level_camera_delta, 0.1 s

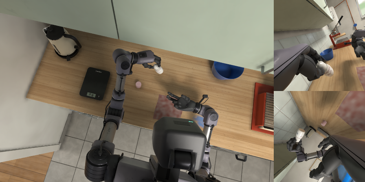R 220 965 214, -67 -71 24, -67 71 23, 79, tips 15 0 124, 25 94 125, 5 94 125, -11 40 65, -27 38 59. L 106 940 384, 52 85 -8, -84 48 -25, 19, tips 15 -31 123, 22 -66 125, 5 -63 125, -12 -43 56, -28 -39 51. Base. Camera 2094, 0 97 24, 100 0 0

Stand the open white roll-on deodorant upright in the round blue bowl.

R510481463501500501501t500500500i500500500m500500500r500500501l500500500 L490510538497480515485t505467485i498519494m500517492r500500500l500500500
